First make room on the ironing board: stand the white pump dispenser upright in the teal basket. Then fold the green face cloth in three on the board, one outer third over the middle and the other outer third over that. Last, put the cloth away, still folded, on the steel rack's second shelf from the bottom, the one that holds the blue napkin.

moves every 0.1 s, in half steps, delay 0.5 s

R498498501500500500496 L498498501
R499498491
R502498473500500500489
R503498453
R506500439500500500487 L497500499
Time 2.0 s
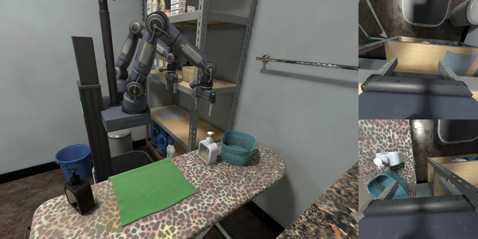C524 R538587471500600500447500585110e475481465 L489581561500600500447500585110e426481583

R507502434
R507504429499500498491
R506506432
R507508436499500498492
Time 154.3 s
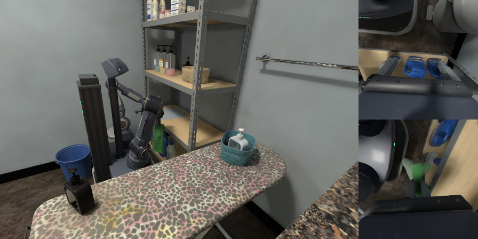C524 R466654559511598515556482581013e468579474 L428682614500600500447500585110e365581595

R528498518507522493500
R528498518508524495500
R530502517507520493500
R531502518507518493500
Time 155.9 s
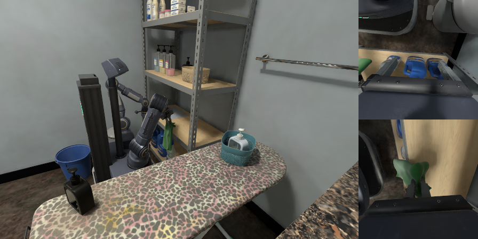C524 R489655574532593520578462549013e474581487 L428682614500600500447500585110e365581595

R532498520
R531500518502502499500
R532500517
R532502517e522514517
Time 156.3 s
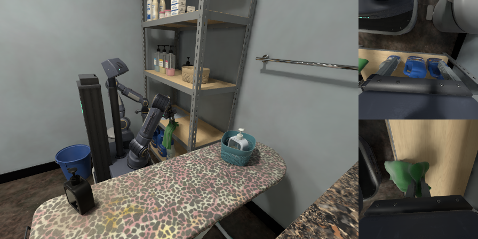C524 R495656578532592520578462549013e477582490 L428682614500600500447500585110e365581595

R531502518500500500500e523514518
R529502519
R530500521501500502500
R532500520
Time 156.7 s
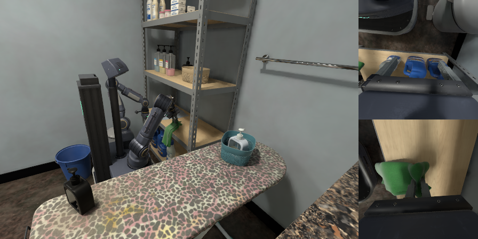C524 R503656583534592521578461549013e480584494 L428682614500600500447500585110e365581595

R532500520498500501500
R531500518498502501500
R530502517
R530502517501500502500
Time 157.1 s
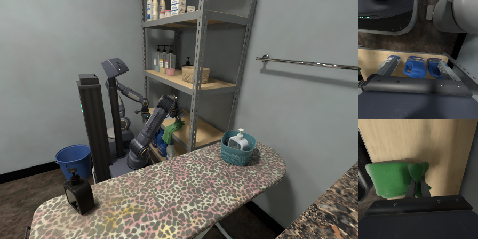C524 R509657587533592520578461549013e484586499 L428682614500600500447500585110e365581595

R530502517499500503500
R526500514
R521498510
R516498506500500500500
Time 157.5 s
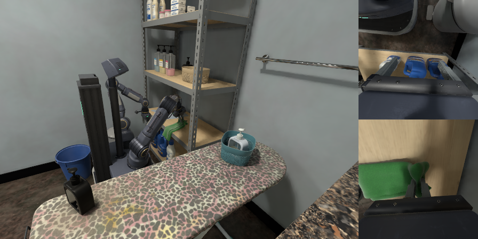C524 R516657591531593519579463549013e487589503 L428682614500600500447500585110e365581595

R509498504
hold
hold
hold
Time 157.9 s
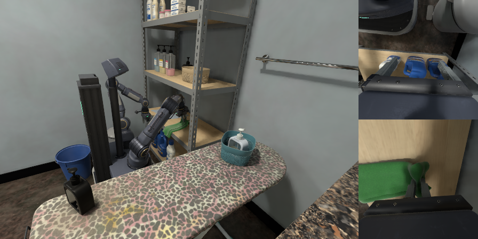C524 R521657594530594519579465549013e489591506 L428682614500600500447500585110e365581595

hold
R504498502
R510498505
R515500509499502503500
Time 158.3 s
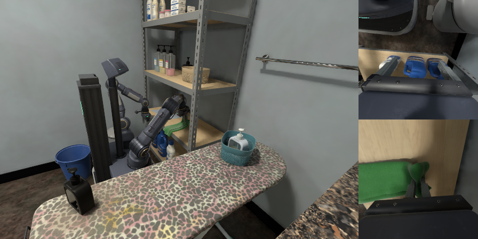C524 R522657595530594519579465550013e490593508 L428682614500600500447500585110e365581595

R521502510498502504500
R526500514
R527500516499500503500
R527500516499500503500
R530502517
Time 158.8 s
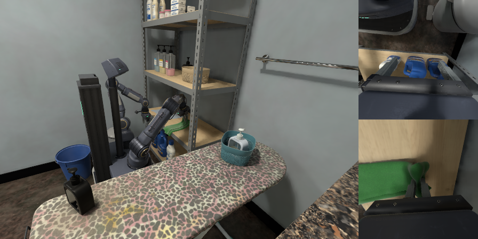C524 R524657596530594519579465550013e491593509 L428682614500600500447500585110e365581595

R530500517498500501500
R530500517498500504500
R528502518498502504500
R528504518498502504500
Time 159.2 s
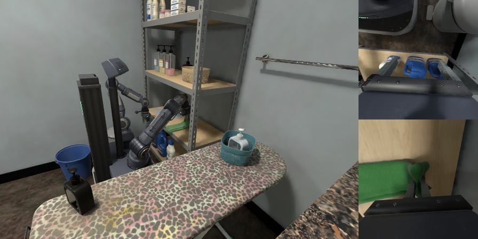C524 R530658600527595517581468550013e493597514 L428682614500600500447500585110e365581595

R527502516498500504500
R529500515496500505500
R527500516498500504500
R521502515498500504500
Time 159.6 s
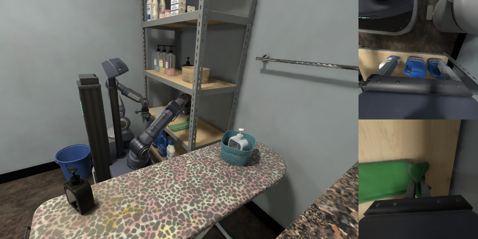C524 R535658603525596516581471551013e495601519 L428682614500600500447500585110e365581595

R516502511
R512500507499502503500
R507498503
hold
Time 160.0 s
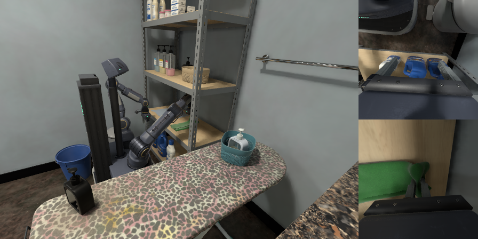C524 R541659607522597513582474551013e496608527 L428682614500600500447500585110e365581595

hold
R499498498498500501500
hold
R499500498
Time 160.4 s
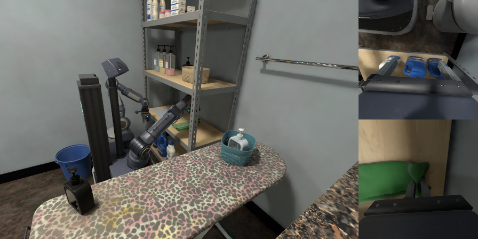C524 R544659609520597512583476551013e496614533 L428682614500600500447500585110e365581595

hold
hold
R501504497501500502500
R501508497
R501510497499500503500
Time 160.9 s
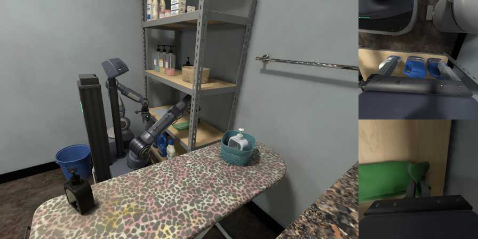C524 R544659609520597512583477551013e496615535 L428682614500600500447500585110e365581595

R499510498
R499510498498500504500
R499510498
R499510498498500504500
R501510497498500504500
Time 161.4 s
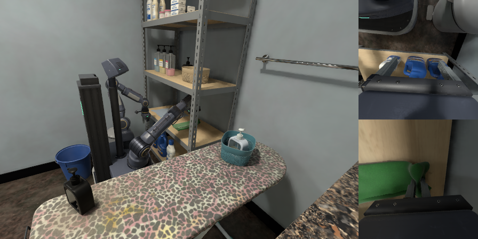C524 R545661609519597512583477551013e497615534 L428682614500600500447500585110e365581595

R499510498
R499510498498500501500
R499508498498500501500
R499506498
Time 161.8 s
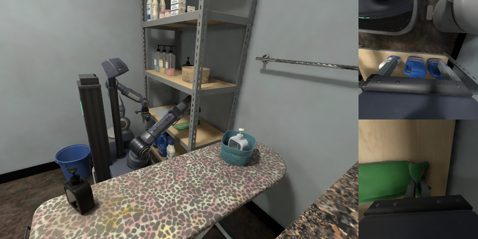C524 R545663609517598511583479552013e497617535 L428682614500600500447500585110e365581595

R499504498
R499504498
R499504498
R501504497
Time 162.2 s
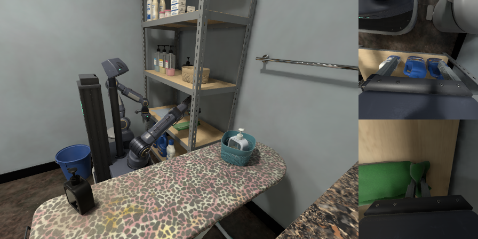C524 R545666609516598510583481552013e498619536 L428682614500600500447500585110e365581595

R501506497
R499506498
R499498498
hold
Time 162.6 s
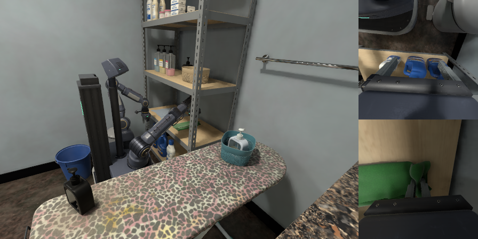C524 R545667609516598509583482552013e498619536 L428682614500600500447500585110e365581595

hold
hold
hold
hold
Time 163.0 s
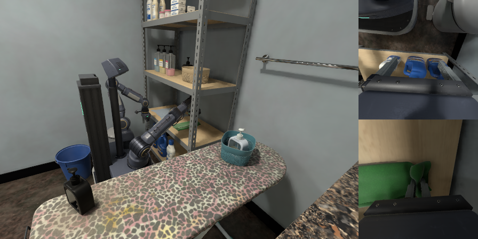C524 R545667609516598510583482552013e498619536 L428682614500600500447500585110e365581595

R499500498500500500514
R499500498500500500503
R499498498500500500508
hold
R502498499
R502500499
R500500500501502502507
hold
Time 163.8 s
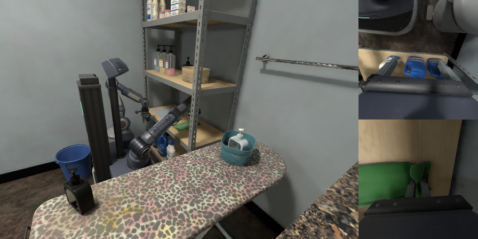C524 R545667609516598509583482552013e498619536 L428682614500600500447500585110e365581595

R500498500500500500506
hold
R502500499500500500506
hold
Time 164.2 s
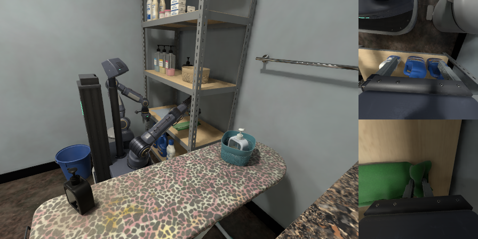C524 R545667609516598509583482552027e498619536 L428682614500600500447500585110e365581595

R502498499500500500506
R503496501
R503498501500500500506
hold
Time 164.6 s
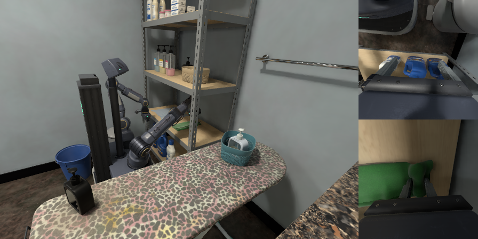C524 R545667609515598509584482552038e498620537 L428682614500600500447500585110e365581595

R500498500502500499505
R500498500
R500498500500500500505
R500494500
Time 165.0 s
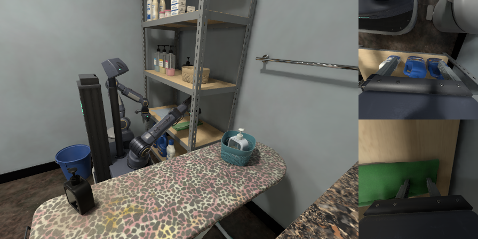C524 R546666609515598509584483552050e497621538 L428682614500600500447500585110e365581595

R499490498500500500504
R498484497501500497500
R495478496502500496504
R492470495505500492500
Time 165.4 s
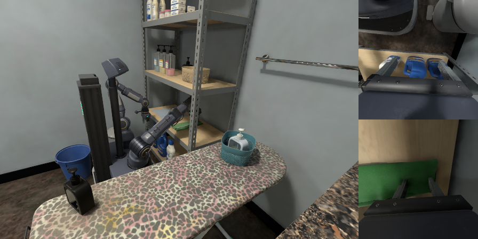C524 R546666610515598510584482552060e497621538 L428682614500600500447500585110e365581595

R494464494506502491504
R496466493505500492500
R495470496504500495500
R496480498502500496500
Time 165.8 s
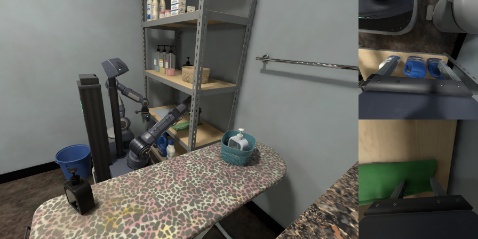C524 R546664609516598510583481552068e497620538 L428682614500600500447500585110e365581595

hold
hold
R490498492502500499504
R479496485502500496503
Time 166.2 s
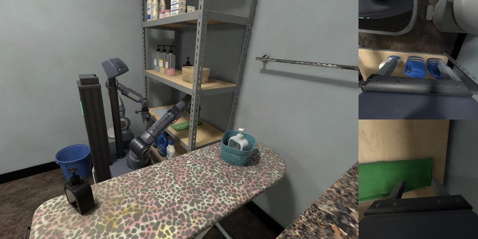C524 R545658609521597513583475551072e496614534 L428682614500600500447500585110e365581595

R467492478504500495500
R461494475506500494506
R452492469505500492500
R445492466505500492505
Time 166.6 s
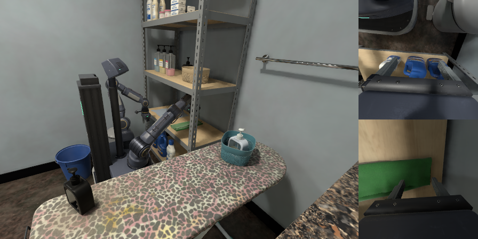C524 R544656609522597513582474550072e495612533 L428682614500600500447500585110e365581595

R442492466506500491500e478454440
R443494463506500491500e478458443
R444494464503500493500e475464450
R445494466502500496500
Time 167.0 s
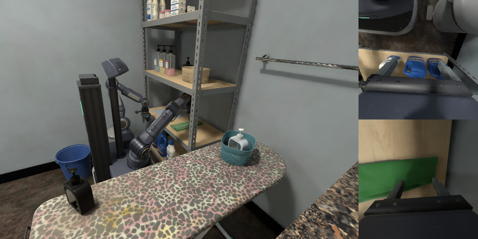C524 R536655603527595517581468549078e493601520 L428682614500600500447500585110e365581595

R444494464502500496500
R444494464
R442494466502500499500
R442496466502500496500
